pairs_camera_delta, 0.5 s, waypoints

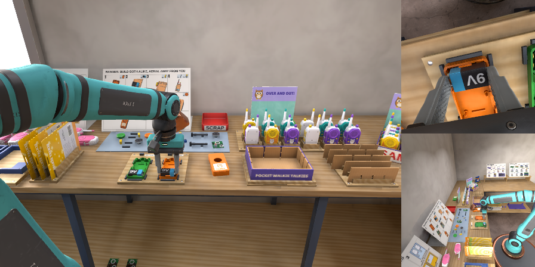R -108 119 877, 1 90 44, -100 -1 4, 48. Base. Camera 523, -2 -90 -43

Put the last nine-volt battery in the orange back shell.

position x=+0 y=+6 z=+2 rotation rx=+0.3 ry=+0.1 rz=-0.3 grip=-8 | base forward=+0 left=+0 turn_left=+0.0
